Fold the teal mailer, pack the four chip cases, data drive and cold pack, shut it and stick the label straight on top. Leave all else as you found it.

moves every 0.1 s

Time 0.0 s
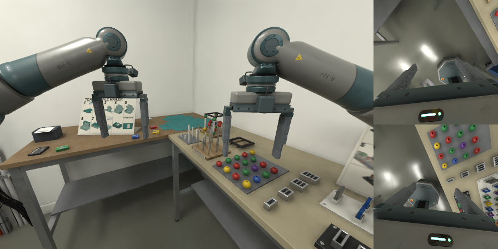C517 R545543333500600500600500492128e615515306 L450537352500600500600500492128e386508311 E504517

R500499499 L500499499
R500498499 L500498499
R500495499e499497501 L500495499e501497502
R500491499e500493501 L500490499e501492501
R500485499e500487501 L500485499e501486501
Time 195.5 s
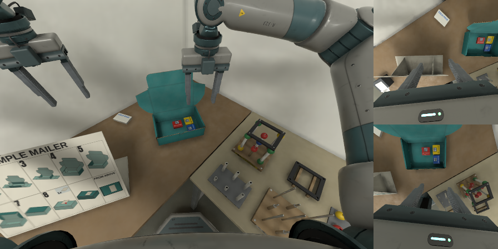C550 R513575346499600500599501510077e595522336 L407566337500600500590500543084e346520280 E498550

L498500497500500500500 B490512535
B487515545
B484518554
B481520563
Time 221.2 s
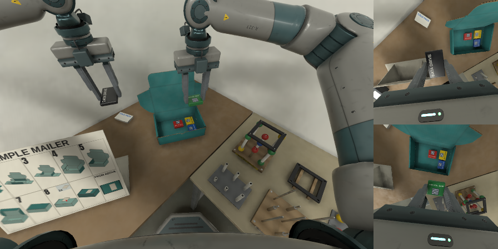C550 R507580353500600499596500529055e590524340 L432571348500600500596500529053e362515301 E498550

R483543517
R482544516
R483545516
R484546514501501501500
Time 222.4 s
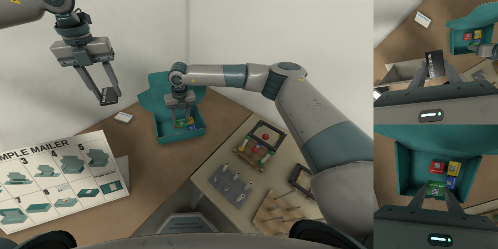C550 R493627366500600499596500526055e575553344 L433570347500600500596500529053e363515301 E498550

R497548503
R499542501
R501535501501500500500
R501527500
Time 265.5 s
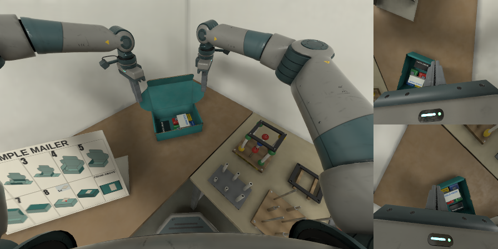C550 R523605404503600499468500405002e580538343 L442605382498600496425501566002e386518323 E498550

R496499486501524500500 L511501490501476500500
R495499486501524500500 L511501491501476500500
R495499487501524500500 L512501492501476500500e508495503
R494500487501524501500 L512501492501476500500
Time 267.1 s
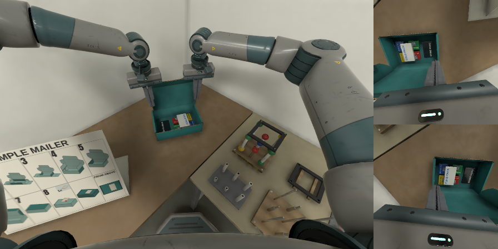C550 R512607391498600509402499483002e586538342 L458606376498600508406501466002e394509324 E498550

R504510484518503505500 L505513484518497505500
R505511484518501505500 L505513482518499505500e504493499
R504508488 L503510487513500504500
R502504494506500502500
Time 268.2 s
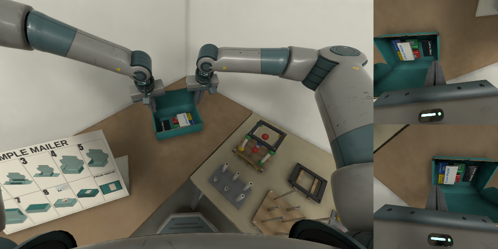C550 R513611386492596528401497483002e598540338 L459610371493596527406503465002e395505323 E498550

hold
hold
R501503494506500502500 L500506494506499502500e500511504
R502509490513500503500e516508494 L501512491513499504500e500518508
R503514487518501505500 L502517488518500505500
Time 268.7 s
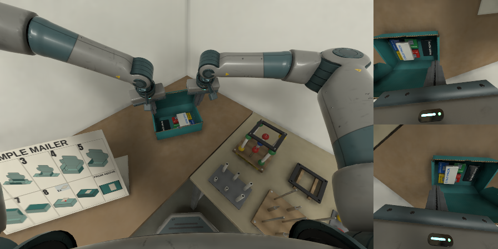C550 R514613385490592537402497483002e600541337 L460612370491593536406504465002e395507323 E498550

R504515487519501505500 L503518487519500505500
R504517488519501506500 L502520488519499506500
R504519489519500506500 L502521489519499506500e518535519
R504519490519500506500 L501521490519499506500e517547520
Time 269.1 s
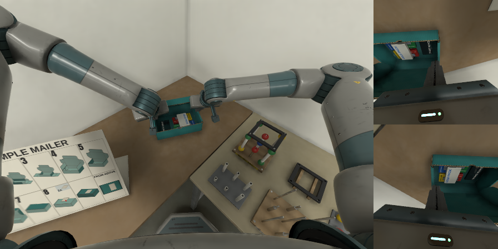C550 R514619381485581557402494482002e607549335 L460619367486581557406506467002e399515329 E498550

R503518491519500506500 L501521490519499505500e514557519
R502518492519500506500 L501522492519499505500e515562518
R501518493518500505500 L500521493518499505500
R500513495513500504500e504527492 L500516495513499503500
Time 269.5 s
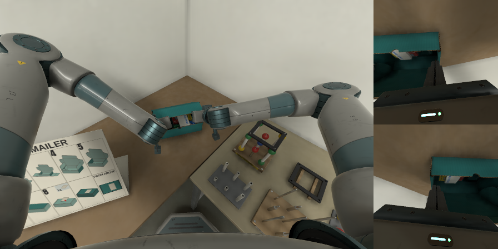C550 R515625379480565573402493480002e611562331 L461625364481565573405508469002e405533335 E498550

hold
hold
hold
hold
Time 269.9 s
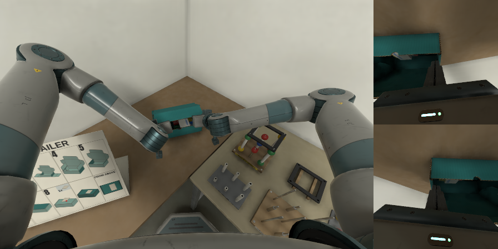C550 R515627379480562576402492480002e611566330 L461628364481563576405509469002e408539336 E498550

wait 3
R500499499
hold
hold
R500499499499500501515
hold
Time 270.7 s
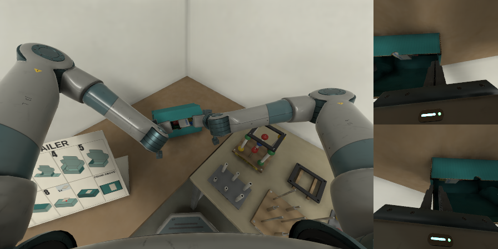C550 R515628379479562576402492480017e611567330 L461628364480562576405508468002e408539336 E498550

hold
hold
R502497496
R506492491
R510486484500500500505
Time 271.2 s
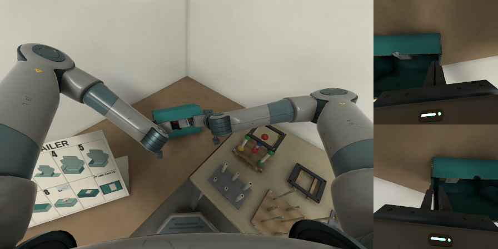C550 R516627378479563575402491480017e612566330 L461628364480562576405509468002e408539336 E498550

R513481479
R518479483499500499494
R524480494497500498500e522478490
R524480509493500496500
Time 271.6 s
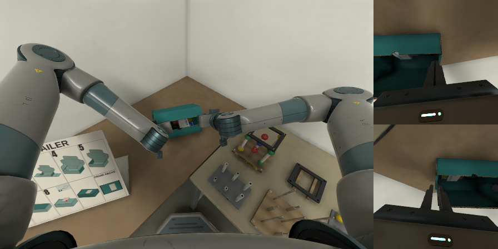C550 R521621373479563575402492480017e618562327 L461628364480562576405509468002e408539336 E498550

R517478523487499494497
R505474532482498493500e493446509
R492472534479497492497
R481473531478497492500
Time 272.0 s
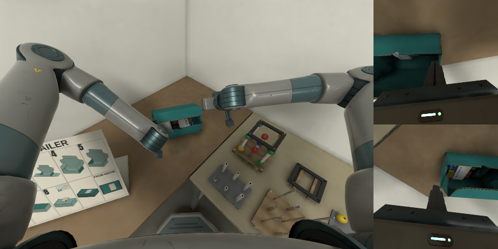C550 R525613382484577562402496479000e618545328 L461627364480562576406509468002e407539336 E498550

R475476527478497492500
R468481521478497492500
R462488515478497493500
R456498510480497493500
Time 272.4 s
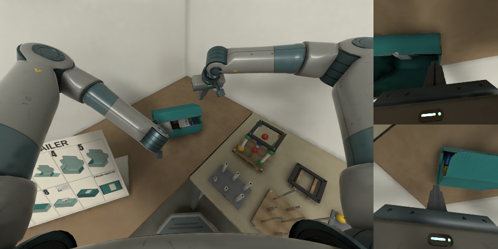C550 R516606391490591539403499476000e602534336 L461627364480562576405509468002e408539336 E498550

R452510506484498495500
R455520503489498496500
R464527501
R475527501
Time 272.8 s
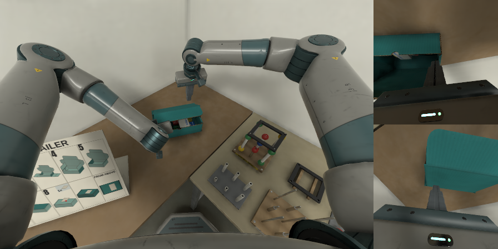C550 R501611393494597523403501474000e582536343 L461627364480562576405509469002e408539336 E498550

R485525500
R491518500
R496510499
R498504499
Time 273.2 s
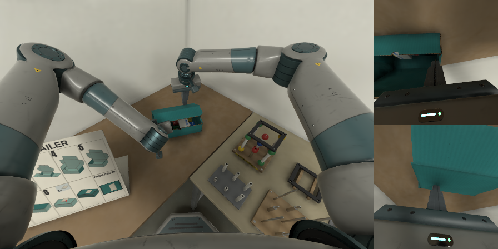C550 R497619393494597523403501474000e578541344 L461627364480562576405509469002e408539336 E498550

hold
hold
hold
L499501499499499500515
hold
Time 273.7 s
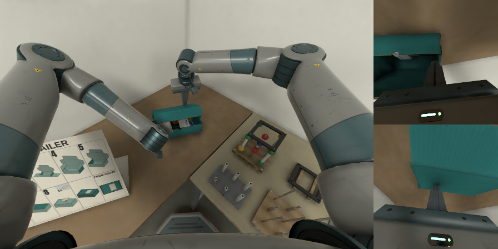C550 R497619393494597524403501474000e578541344 L461627364481562576405509469002e408539336 E498550

hold
hold
L499495495
L498490488
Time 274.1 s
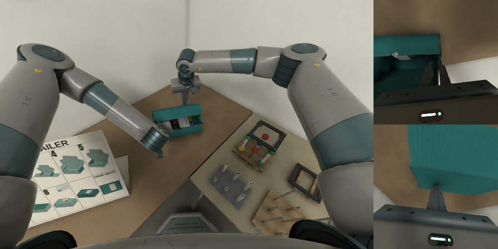C550 R497619393494597524403501474000e578541344 L461628364480563575406508468017e408539336 E498550

L498484481
L498481476500500500505
L493479477499501500493
L484478481497501501500e480479491
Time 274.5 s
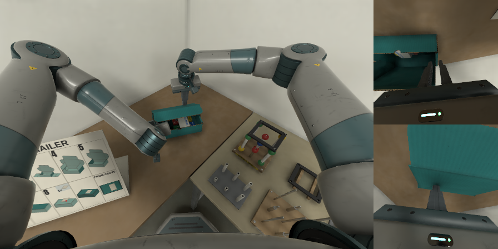C550 R497619393494597524403501474000e578541344 L460622357480563575406509468010e407537335 E498550

Re498499500 L479472490494501501491
L481464498490502501500
L492457502487503500500e467444474
L506454503485504500500
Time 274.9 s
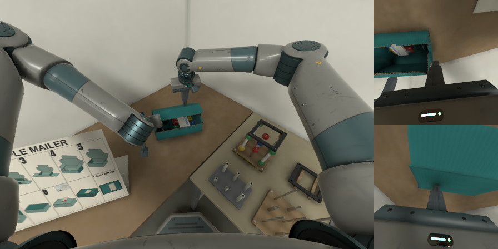C550 R497618393494597524403501474000e578539344 L454611355481570569405504470000e396522329 E498550

L520457500485504499500
L532463496486504499500e510459490
L540472492489503499500
L546482489
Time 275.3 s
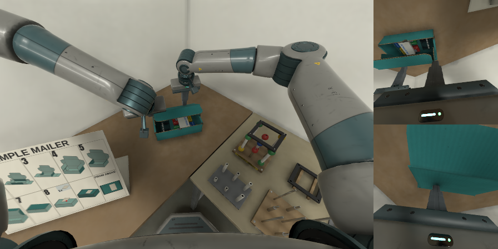C550 R497619394494597524403501474000e578540344 L462599355485581557404501474000e397507325 E498550

L548494489e549492516
L549504490499500500500
L546511493
L542515495
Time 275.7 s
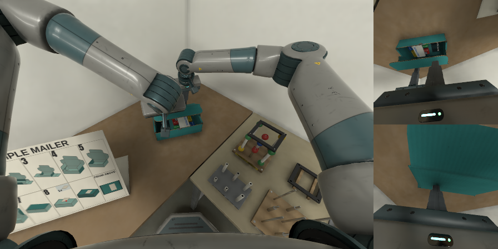C550 R497619394494597524403501474000e578540344 L476598352485582555403500474000e414506330 E498550

L535516496e540514513
L528515498
L519511499
hold
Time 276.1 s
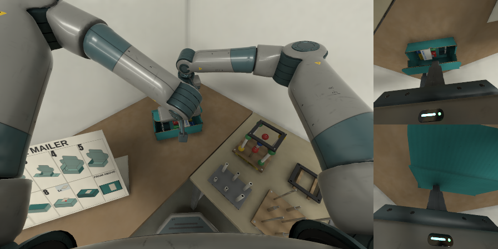C550 R497619393494597524403500474000e578539344 L489603351485582555403500474000e427509334 E498550

L504501499
hold
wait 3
L499499499
hold
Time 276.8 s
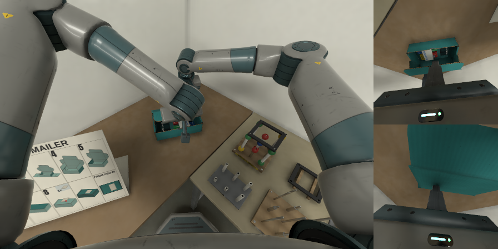C550 R497619393494597524403500474000e578539344 L490604351485582555403500474000e428510334 E498550

L499500499
L499500499
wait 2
L500499499
hold
L499499503
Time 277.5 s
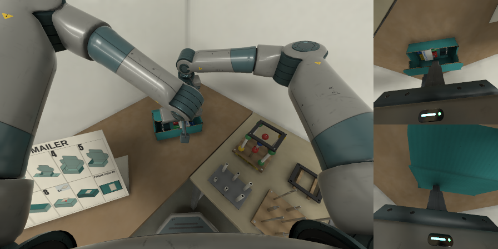C550 R497619393494597524403500474000e578539344 L490604351485582555403500474000e427510335 E498550

L498499505
L497502505
R500500498 L498506502
R500501498 L498510500
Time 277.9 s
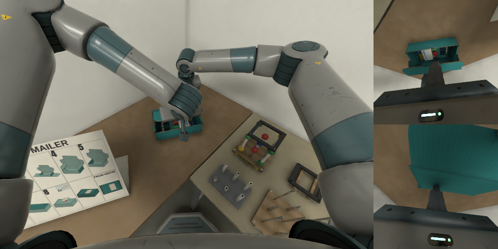C550 R497618394494597524403500474000e578539344 L489605353485582555403500474000e426511335 E498550

R500502498 L499512500
R500503498 L499513500
L499513500
R500502496 L499513501e503509503
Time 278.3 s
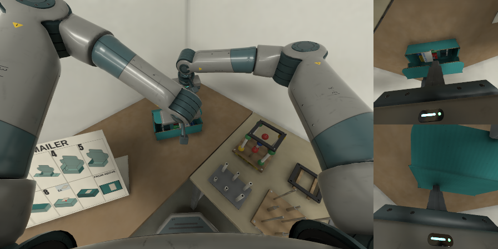C550 R497619394494597524403500474000e578540344 L489609353486582555403500474000e427515336 E498550

L499513501
L499512503
R501502497 L499512504
L499511505
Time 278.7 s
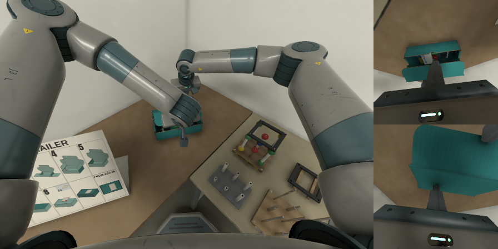C550 R497619393494597524403500474000e578540344 L489613353485582555403500474000e427517337 E498550

L499511506
R500502497 L498510506
R500502497 L498508506
L498507506
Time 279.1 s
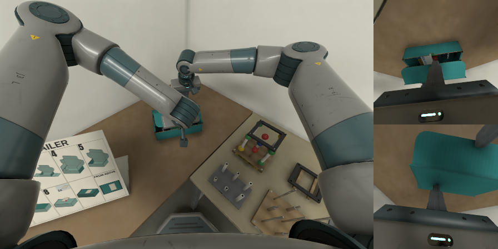C550 R497619393494597524403500474000e578540344 L489617355486582555403500474000e427520338 E498550

R500502497 L498507506
R500502498
L499503503
hold
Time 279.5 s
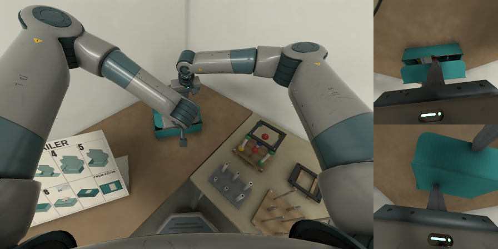C550 R497620393494597524403500474000e578540344 L488619357485582555403500474000e427522338 E498550

hold
R500501498 L499502502
L499504504
R501501497 L499506505
L498507506
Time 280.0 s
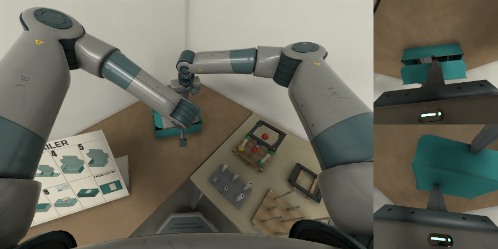C550 R497620393494597524403500474000e578540344 L488620358485582555403500474000e426523338 E498550

R501502497 L498506506
L498506507e500503500
R500503497 L499506506
L499505506
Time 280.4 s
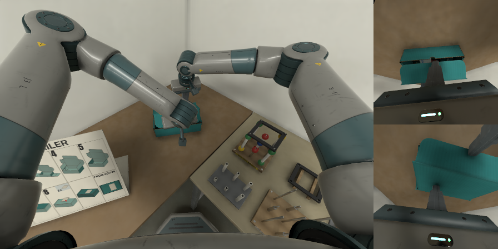C550 R497620393494597524403501474000e579540344 L487622359485583555403500474000e426524338 E498550

R500503497 L499504507
L499504507
R500503497 L498504507
L498504507
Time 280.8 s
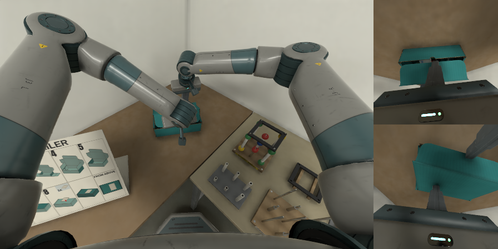C550 R497620392494597524403501474000e579540344 L487624361485582555403500474000e426525339 E498550

R500503497
hold
R500503497
hold
hold
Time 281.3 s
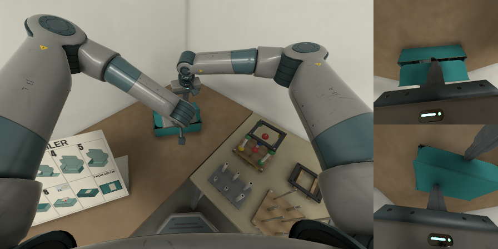C550 R497620392494597524403501474000e579540344 L487625362485583555403500474000e425526339 E498550

R500503497498500500500 L499500503
R499504496497500500500 L499501504
R499504496495500499500 L499502505
R499505496495500499500 L500502505
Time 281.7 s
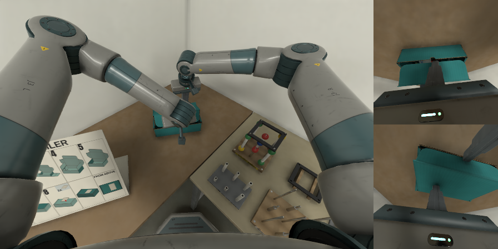C550 R497620392494598521403500474000e578541344 L487626363485583554403500474000e425526339 E498550

R499505496495500499500 L500502505
R499505496495500499500 L500502505
R499505496495500499500 L500502505
R499504496495500499500 L500502505
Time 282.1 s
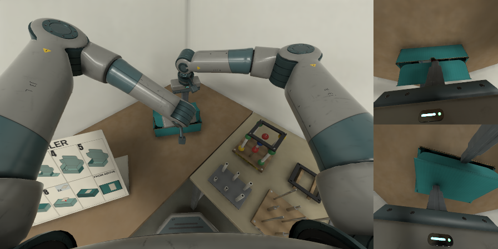C550 R497621392496599516403500474000e576541344 L487627364485583554403500474000e425527339 E498550

hold
hold
hold
hold
R499503497 L499501500
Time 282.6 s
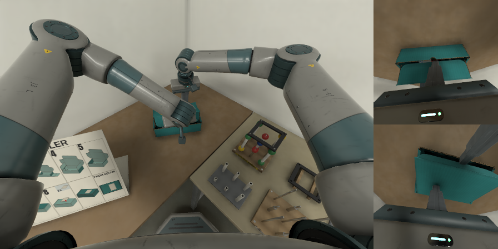C550 R497621392496599515403500474000e575542345 L487627364485582555403500474000e425528339 E498550

R499504496 L499503498
R499505496 L499504497
R499505496 L499504496
R499505496 L500502496
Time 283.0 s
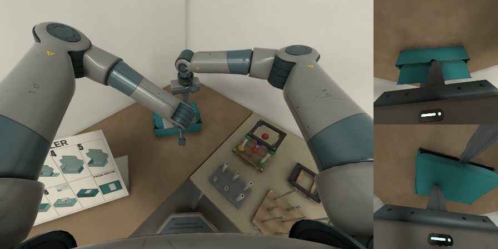C550 R497623391496599515403500474000e575542345 L487629363486582555403500474000e425529339 E498550

R499505496 L500500496
R499505496 L501498495
R499506495 L502495494
R499507495 L502492491
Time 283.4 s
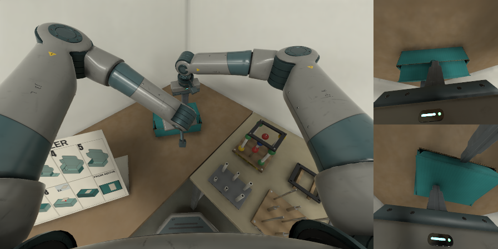C550 R497624390496599514403500474000e575543344 L487628362485582555403500474000e426529339 E498550

R499506496 L503489487e506492499
R499505497 L503486483
R499505497 L503483482
L502487486
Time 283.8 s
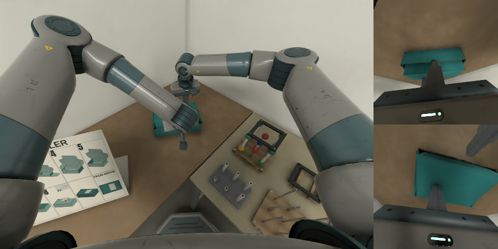C550 R497625390496599514403500474000e575543344 L488624357486582555403500474000e428526339 E498550

hold
hold
hold
R499504498
R499507498
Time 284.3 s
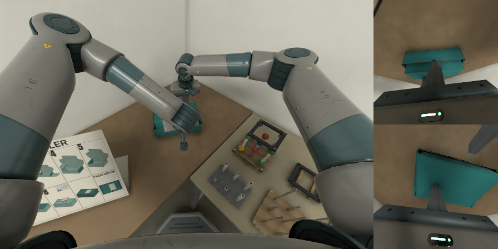C550 R497625390496599514403500474000e575544345 L489623356485582555403500474000e428525339 E498550

R499509498
R499508498
R499508498
R499508498
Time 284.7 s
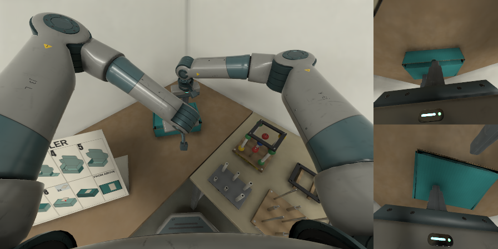C550 R497628390496599514403500474000e575545345 L489623356485582555403500474000e428525339 E498550

R499507498
R499506499
R499505499
R499505499
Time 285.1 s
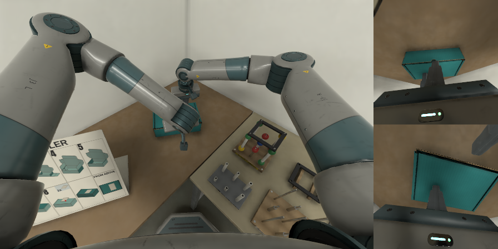C550 R497630389496599514403500474000e575547345 L489623356485582555403500474000e428525339 E498550

R499504499
R499504499
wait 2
R499502499
R499499499
R499495499
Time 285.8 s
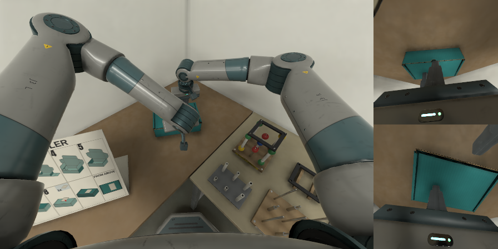C550 R497630389496599514403500474000e575547345 L489623356485582555403500474000e428525339 E498550

R499491499
R500487499
R500486499 L500498498
R500490499
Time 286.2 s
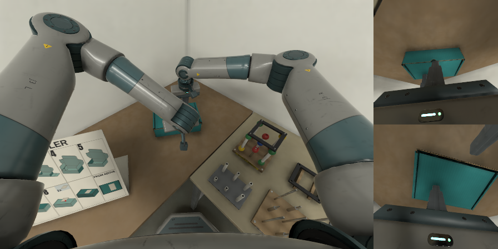C550 R497627389496599514403500474000e576545344 L489623356485582555403500474000e428525339 E498550

R500494499
hold
hold
hold
R500492499 L499489498500501500500
